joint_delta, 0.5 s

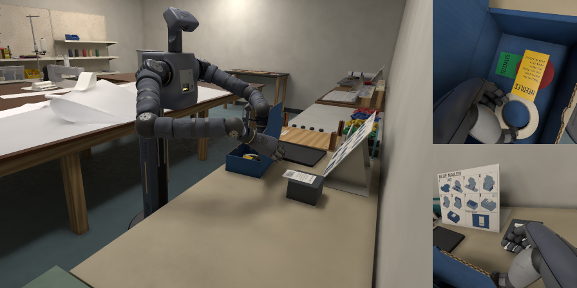R joints 45 49 -45 84 90 -42 28, 638 -204 956, 0 74 -67, 100 0 0, 46, tips 15 16 124, 21 78 125, 4 77 126, -13 79 121, -28 80 109. L joints 67 14 -82 79 65 -83 29, 503 13 844, -43 30 -85, -70 48 53, 46, tips 15 -17 124, 21 -76 125, 4 -78 125, -13 -78 122, -27 -80 109. Torso joints 709. Base. Camera 890 -1236 1347, -41 85 -34, 90 44 3

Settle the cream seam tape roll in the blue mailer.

R440562491654409547638501t500500500r500500500l500500500 L496496496487501501494511t500500500i501484500m499493501l500500500 B500500500
